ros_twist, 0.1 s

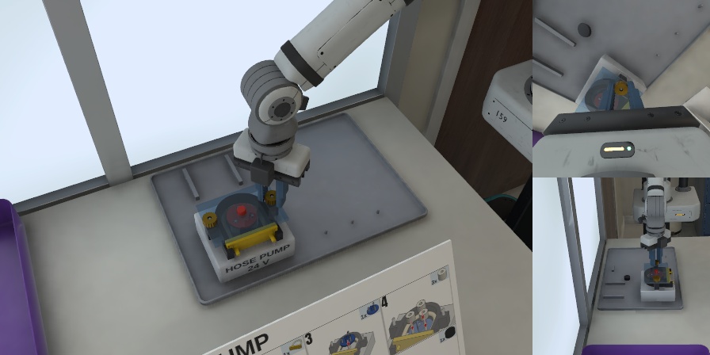R 692 -23 102, 0 0 -100, -65 76 0, 22. Camera 926 492 794, -26 -60 -75, -91 41 -1

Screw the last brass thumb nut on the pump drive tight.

twist: {linear: {x: 0.000, y: 0.000, z: 0.000}, angular: {x: 0.00, y: 0.00, z: 0.00}}
gripper: {position: 0.032}
